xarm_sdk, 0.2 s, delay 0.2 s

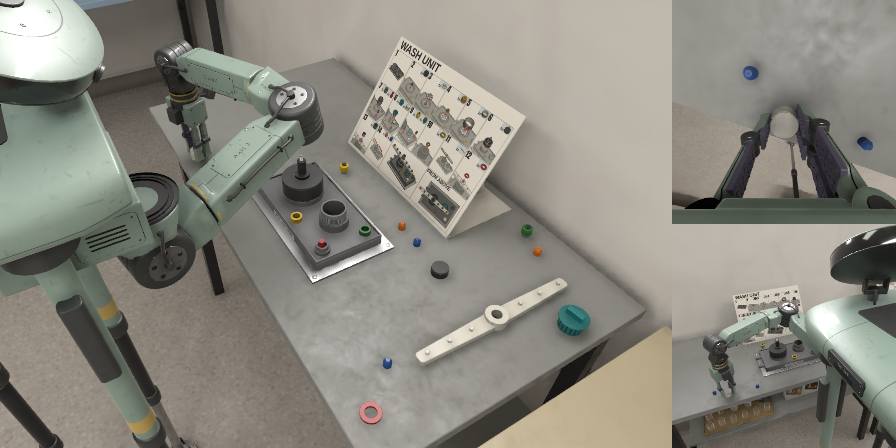R 429 444 36, 1 0 -100, 37 -93 0, 32. Base. Camera 189 -690 824, 36 63 -69, 87 -50 0
arm.set_servo_cartesian([429.3, 444.4, 35.8, -179.9, -0.4, 21.8])
arm.set_gripper_position(226)
base.move(0.0, 0.0, 0.0)

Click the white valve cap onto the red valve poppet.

arm.set_servo_cartesian([428.9, 444.3, 60.1, -180.0, -0.4, 21.7])
arm.set_gripper_position(174)
base.move(-0.2, 0.1, 0.0)
